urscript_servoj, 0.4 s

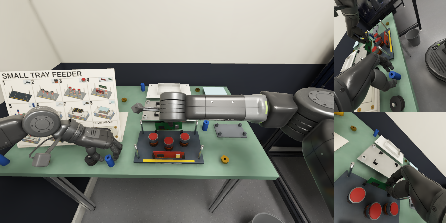R joints 99 19 -94 104 49 -89 91, 528 -8 85, 10 -4 -99, 99 -7 10, 0, tips 15 40 124, 23 50 125, 6 53 125, -10 43 56, -22 42 51. L joints 101 72 -101 120 108 -51 -35, 394 215 49, 0 0 -100, -26 96 0, 31, tips 15 -24 124, 24 -70 125, 6 -70 125, -10 -40 66, -22 -39 59. Torso joints 218. Base. Head 1 35. Camera 139 3 491, 75 1 -66, 1 -100 0
servoj([1.7354, 0.3267, -1.6336, 1.8232, 0.8590, -1.5495, 1.5912]) # right
rq_move(255) # right
set_thumb([0.015, 0.040, 0.124]) # right
set_index([0.023, 0.050, 0.125]) # right
set_middle([0.006, 0.053, 0.125]) # right
set_ring([-0.010, 0.043, 0.056]) # right
set_little([-0.022, 0.042, 0.051]) # right
servoj([1.7700, 1.2562, -1.7641, 2.0958, 1.8861, -0.8940, -0.6091]) # left
rq_move(174) # left
set_thumb([0.015, -0.024, 0.124]) # left
set_index([0.024, -0.070, 0.125]) # left
set_middle([0.006, -0.070, 0.125]) # left
set_ring([-0.010, -0.040, 0.066]) # left
set_little([-0.022, -0.039, 0.059]) # left
set_torso([0.218])
set_base([0.000, 0.000, 0.0000])
set_head([0.0127, 0.6086])

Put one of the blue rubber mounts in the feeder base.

servoj([1.7255, 0.2981, -1.6600, 1.8235, 0.8124, -1.5989, 1.6478]) # right
rq_move(254) # right
set_thumb([0.019, 0.056, 0.117]) # right
set_index([0.021, 0.040, 0.121]) # right
set_middle([0.006, 0.047, 0.122]) # right
servoj([1.7342, 1.2537, -1.7772, 2.0928, 1.8606, -0.8597, -0.6206]) # left
rq_move(207) # left
set_thumb([0.015, -0.031, 0.124]) # left
set_index([0.024, -0.063, 0.125]) # left
set_middle([0.006, -0.064, 0.125]) # left
set_little([-0.021, -0.039, 0.059]) # left
set_base([0.000, 0.000, 0.0003])
